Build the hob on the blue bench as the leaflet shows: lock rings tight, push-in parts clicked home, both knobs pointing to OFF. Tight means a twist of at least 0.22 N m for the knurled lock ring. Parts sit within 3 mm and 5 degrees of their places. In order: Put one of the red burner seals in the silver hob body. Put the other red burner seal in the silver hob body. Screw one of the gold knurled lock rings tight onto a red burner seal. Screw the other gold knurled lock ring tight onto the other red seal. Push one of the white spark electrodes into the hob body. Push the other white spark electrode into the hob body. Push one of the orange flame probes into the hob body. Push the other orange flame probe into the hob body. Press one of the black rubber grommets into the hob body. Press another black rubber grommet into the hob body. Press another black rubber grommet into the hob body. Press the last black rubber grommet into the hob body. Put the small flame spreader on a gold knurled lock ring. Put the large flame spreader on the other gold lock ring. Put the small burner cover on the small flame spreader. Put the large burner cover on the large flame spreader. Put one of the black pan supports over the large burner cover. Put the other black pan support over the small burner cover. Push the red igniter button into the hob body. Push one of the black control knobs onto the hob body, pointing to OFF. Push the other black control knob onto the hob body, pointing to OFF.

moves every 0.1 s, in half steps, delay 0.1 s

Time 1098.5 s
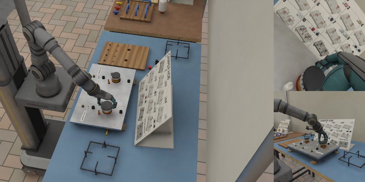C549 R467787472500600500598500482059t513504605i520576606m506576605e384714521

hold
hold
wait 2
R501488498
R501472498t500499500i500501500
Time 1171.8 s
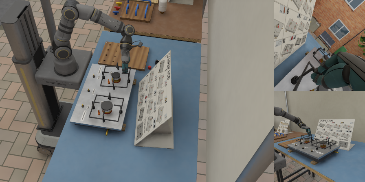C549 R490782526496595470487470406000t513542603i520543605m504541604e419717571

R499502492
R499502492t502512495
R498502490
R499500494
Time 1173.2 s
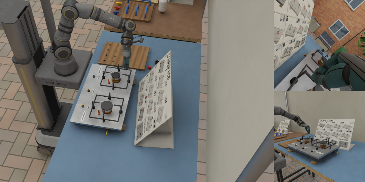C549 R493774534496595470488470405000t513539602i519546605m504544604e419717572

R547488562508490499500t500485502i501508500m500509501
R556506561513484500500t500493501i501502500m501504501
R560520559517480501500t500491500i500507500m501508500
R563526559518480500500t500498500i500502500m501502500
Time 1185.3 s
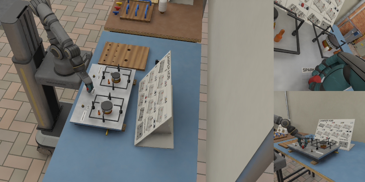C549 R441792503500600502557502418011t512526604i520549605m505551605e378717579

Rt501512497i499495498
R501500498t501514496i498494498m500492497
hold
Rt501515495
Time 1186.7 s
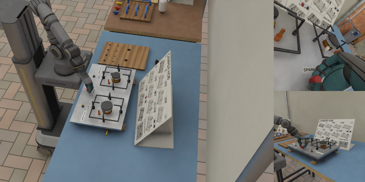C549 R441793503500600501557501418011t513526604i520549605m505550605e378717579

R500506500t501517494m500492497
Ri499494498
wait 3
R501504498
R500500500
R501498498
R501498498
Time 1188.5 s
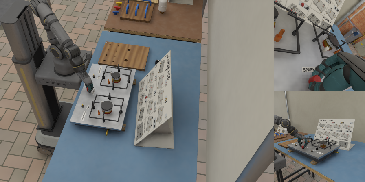C549 R441792503500600502557502418011t513526605i519549605m506551605e377718579

hold
R503496497
hold
hold
R501496498
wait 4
R501498498
R501500498t500513496i499496498m499494497
Rt500504499i500498499m500498499
Rt500499500i500501500m500501500
Rt500499500i500501500m500501500
Rt500499500i500502500m500502500
Rt500498500i500503500m500503500
Rt500495500i500507500m500505500
Rt500491499i500511500m500510500
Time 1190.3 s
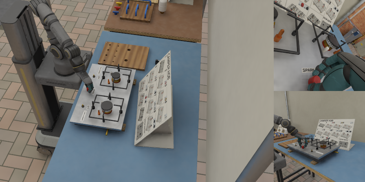C549 R441792503500600502557502418018t513522605i520552605m506554605e378717579

Rt500494499m500508500
hold
hold
hold
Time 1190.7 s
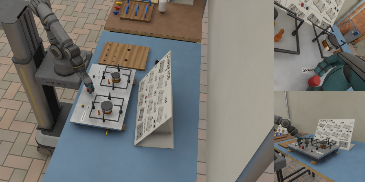C549 R441792503500600502557502418034t513516604i520562605m506563605e378717579

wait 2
R500488500
R500474500
R498450499
R501434498
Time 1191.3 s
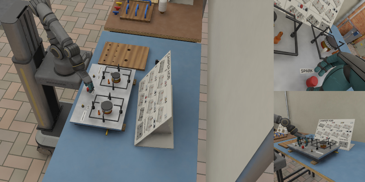C549 R441788503500600502557502418034t513516604i520562605m506563605e376718580

R507426504
R518432512t500498500i500502500m500502500
R537450528
R553466543t500498500i500503500m500503500
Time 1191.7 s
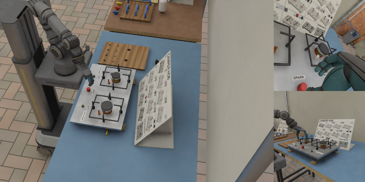C549 R443776506500600502557502418037t512515604i520564605m506564605e374719582

R564480555500502500500t500498500
R568488559t500498500i500502500m500502500
R570492560498504499500t500497500i500502500m500502500
R573492560i500502500
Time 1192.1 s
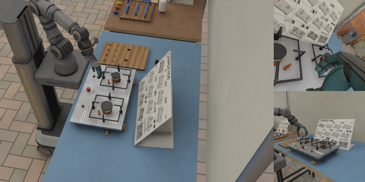C549 R457773517500600501555501417042t512512604i520566605m506567605e377719583

R574496558i500502500m500502500
R574500555500502500500t500498500i500502500
R575504554
R573506552501502498500i500502500m500501500
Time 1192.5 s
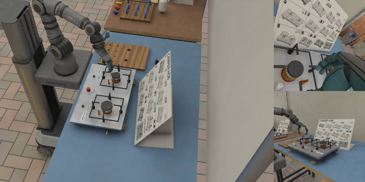C549 R468773527499600500554500416045t512510604i520568605m506568605e383717582

R575508554501502498500i500501500
R575510554t501499500i500501500m500501500
R575510554500502500500
R575508554501504498500t500498500i500501500m500502500
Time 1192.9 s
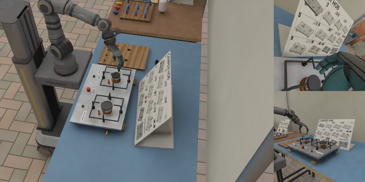C549 R482774537500600500553500415047t513510604i520569605m506569605e392714577

R575508554
R575508554501502498500i500501500
R572510554500502500500i500501500
R572510554t500499500i500501500
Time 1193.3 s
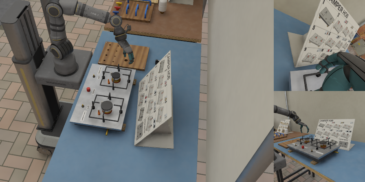C549 R496776547500600501551501414050t513508604i520570605m506571605e403714570

R573510552501502498500i500501500
R575508551501502498500t500499500i500501500m500501500
R575508551501504498500i500501500
R575510551t500499500i500501500m500502500
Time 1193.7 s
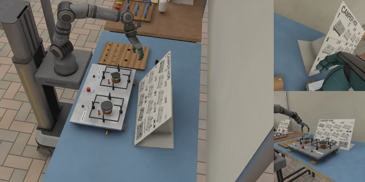C549 R509777557500600501549501413051t513507604i520571605m506571605e418717563

R572514551i500501500
R569520549498502499500
R565532543
R562546538
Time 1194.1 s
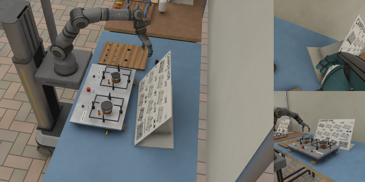C549 R522781566500600500548501412053t512507604i520572605m506573605e434725562

R560556534
R559562533
R556564530
R551566526
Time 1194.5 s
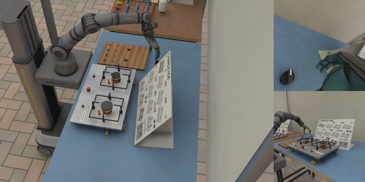C549 R533792572499600500548501412053t512507604i520572605m506573605e446735565

R537570518
R521572509
R507560504
R502542501
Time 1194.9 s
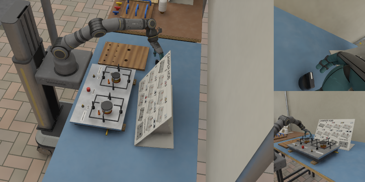C549 R538805575500600500548500412053t512507604i520572605m506573605e452742568

R500522500
hold
hold
hold
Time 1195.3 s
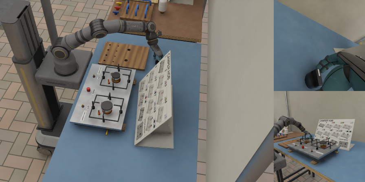C549 R538807575500600500548500412053t512507604i520572605m506573605e452743568

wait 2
R504502495t500505500i500495500m499495500
R507506495t500506500
R507506495i500495500m500495500
Rt500505500i500495500m500495500
Rt500504500i500495500m500495500
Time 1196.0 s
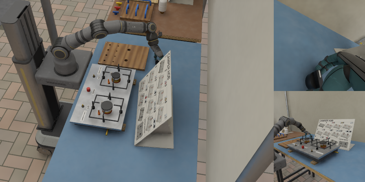C549 R539808574500600500548500412043t513512604i520567605m505568605e453744568

Rt500504500i500495500m500495500
Rt500504500i500495500m500495500
Ri500495500m500495500
Rt500504500i500495500m500495500
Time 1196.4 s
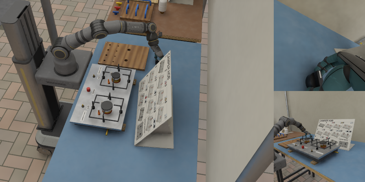C549 R539808574500600500548500412032t513517604i520561605m505561605e453744568

Ri500495500m500495500
Rt500499500i500494500m500500499
Rt500504499i500498499m500498499
Rt501513498i499496499m500495498
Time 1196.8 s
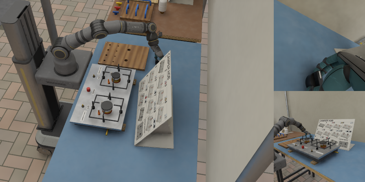C549 R539808574500600500548500412029t513516605i520556606m505559605e453744568

Rt502519496i499495498m500492498
Rt501514497m500494498
Rt501513497i499493498m500492498
Rt501513497m500491497
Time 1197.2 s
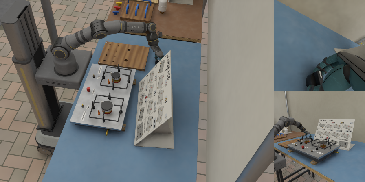C549 R539808574500600500548500412026t513519604i520557605m505559605e453744568

Rt501514497
Ri499493498
Rt501515496
hold
Rt501516496i499493498m499491497
hold
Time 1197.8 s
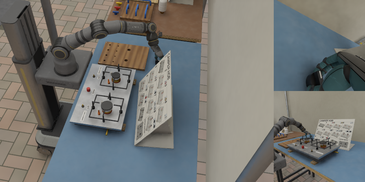C549 R539808574500600500548500412025t513519604i520556605m506558605e453744568

Ri499492498
Rt502517496
R498496499m500490497
R498486499t502518495
R498470499
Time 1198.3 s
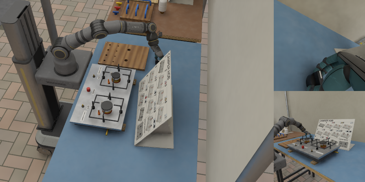C549 R539808574500600500548500412025t513519604i520556605m505558605e453744568

R499446502t501519495i499492498e493490496
R492426509m500490496
R478422523500498500500
R460428540502494501500
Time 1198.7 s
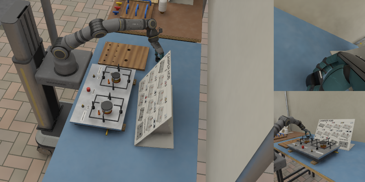C549 R538798575500600500548500412025t513519604i521556605m505558605e450740568

R446436554502492501500
R439440559500490500500
R435442563500490500500
R431442565500490500500
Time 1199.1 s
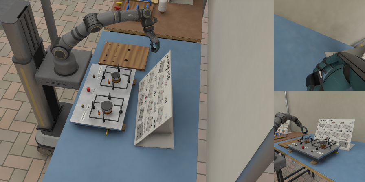C549 R529786585501600501553500415025t513519604i521556605m506558605e442731570

R431448565502492501500
R430456564500494503500
R428468565
R423480569e469480513
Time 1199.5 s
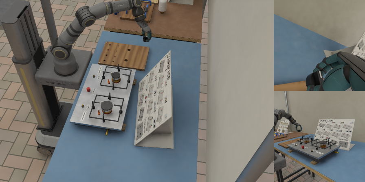C549 R514777599500600501557501418025t513519604i521556605m506558605e434725572

R422486570500500500500e471482513
R420490569
R420490569
R421490567
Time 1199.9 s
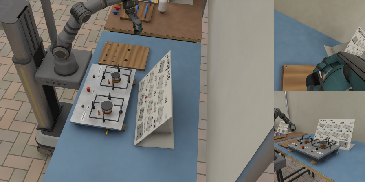C549 R501775611501600501557500418025t513519604i521556605m506558605e428721575

R426488566
R429490561
R445492548
R462496534
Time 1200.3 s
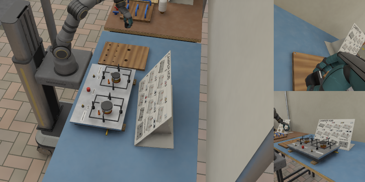C549 R488773623500600501557500418025t513519604i521556605m506558605e425720579

R482498516
hold
hold
hold
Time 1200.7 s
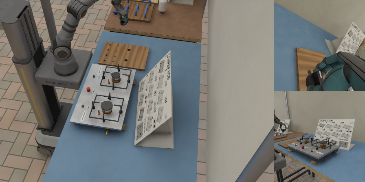C549 R484773626500600501557501418025t513519604i521556605m506558605e425721580

hold
hold
hold
R501498496
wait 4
B499495500
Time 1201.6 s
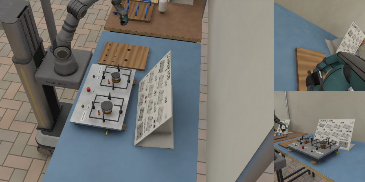C549 R484773626500600501557501418025t513519604i521556605m506558605e425720580

B498487500
B496477500
B494468500
B492460500
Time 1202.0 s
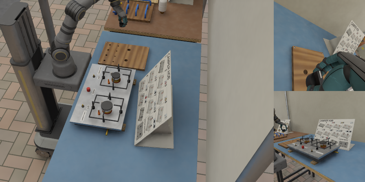C549 R481773618500600501557500418025t513519604i521556605m506558605e422720571

B491452500
B489445500
B488439500
B488435500
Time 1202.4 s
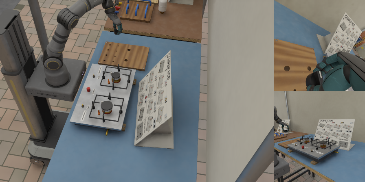C549 R473773597500600501557501418025t513519604i521556605m506558605e414720550

B487432500
B487430500
B487429500
B487430500
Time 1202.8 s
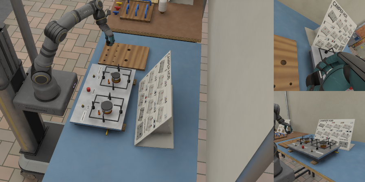C549 R463773569500600501557501418025t513519604i521556605m506558605e403720523

B487433500
B487437500
B488441500
B490447500
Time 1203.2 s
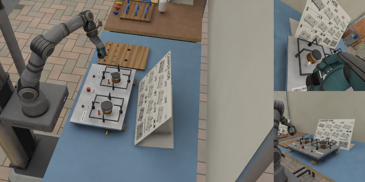C549 R451773541500600501557501418025t513519604i521556605m506558605e393721497

B492454500
Rt502519495i498492498m499489496 B493462500
R502500501 B494470500
B496480500
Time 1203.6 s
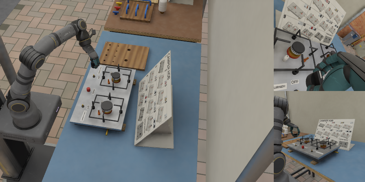C549 R446773527500600501557501418025t513519604i520556605m505558605e388720481

B498490500
hold
hold
hold
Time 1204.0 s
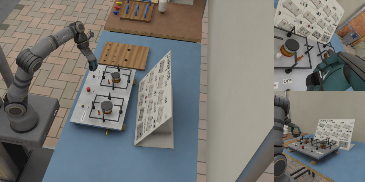C549 R446773525500600501557501418025t513519604i520556605m505557605e387721479

hold
R499504502
R499510507
R499522517
R498532522
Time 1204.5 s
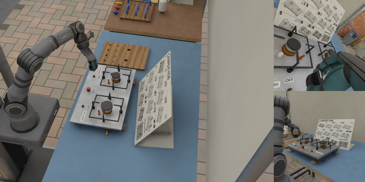C549 R445775527500600501557500418025t513519604i520556605m505557605e388721480

R498540519
R500542510
R500534503
R500524500
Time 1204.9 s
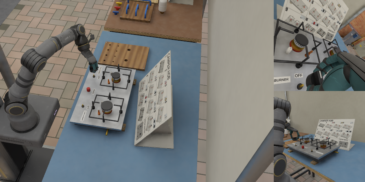C549 R445782530500600501557500418025t513519604i520556605m505557605e390723482

hold
hold
hold
R503506497
R503514497500502500500
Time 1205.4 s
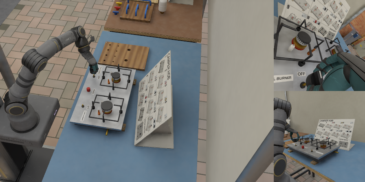C549 R445784530500600501557501418025t513519604i520556605m505557605e391723482

R504518495500504500500t500519495
R503518497
R503516497502504501500
R501514498
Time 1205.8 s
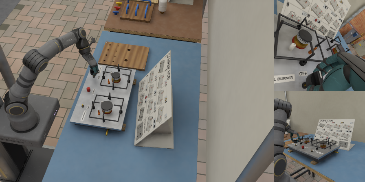C549 R446787530500600501556500417025t513519604i520556605m505558605e392724483

R501508498
R500504497
hold
hold
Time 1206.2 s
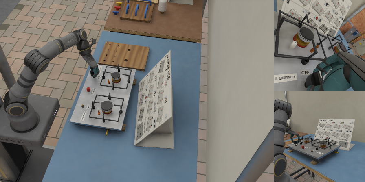C549 R446789530500600501555501416025t512519604i520556605m505558605e392725483

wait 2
R501500498500502500500
R502500501500504500500
R502502501500506500500
hold
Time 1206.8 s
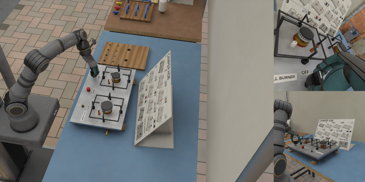C549 R446789530500600501553501416025t512519604i520556605m505558605e393725483

R503502497
R503502497
R503504497
R501504498
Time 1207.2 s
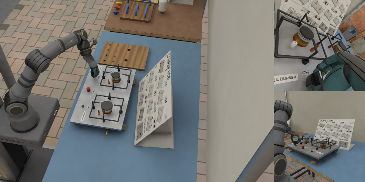C549 R446790530500600501552501415025t512519604i520556605m505558605e394725483

R501504498
R501504498
R501506498
hold
